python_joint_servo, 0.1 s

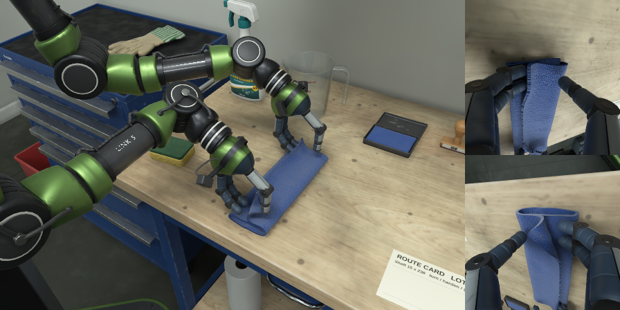R joints -43 4 90 -61 -88 -95, 489 -40 937, 26 -24 -93, -68 64 -35, 42, tips 0 -30 145, 12 29 147, -12 29 146. L joints -1 11 81 49 -52 120, 642 114 938, 26 -25 -93, 67 -65 36, 43, tips 0 30 145, 12 -29 147, -12 -29 147. Torso joints 764. Camera 409 -573 1520, 7 76 -64, 99 -15 -7
right.servo_j([-0.749, 0.076, 1.565, -1.058, -1.542, -1.663])
right.gripper.move(0.042)
right.move_thumb(0.000, -0.030, 0.145)
right.move_index(0.012, 0.029, 0.147)
right.move_middle(-0.012, 0.029, 0.146)
left.servo_j([-0.014, 0.198, 1.414, 0.862, -0.901, 2.088])
left.gripper.move(0.043)
left.move_thumb(0.000, 0.030, 0.145)
left.move_index(0.012, -0.029, 0.147)
left.move_middle(-0.012, -0.029, 0.147)
torso.move(0.764)

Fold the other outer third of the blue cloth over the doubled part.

right.servo_j([-0.752, 0.077, 1.567, -1.058, -1.546, -1.665])
right.gripper.move(0.043)
right.move_thumb(0.000, -0.031, 0.145)
right.move_middle(-0.012, 0.030, 0.147)
left.servo_j([-0.013, 0.195, 1.418, 0.862, -0.904, 2.089])
left.gripper.move(0.042)
left.move_thumb(0.000, 0.031, 0.145)
left.move_middle(-0.012, -0.030, 0.147)
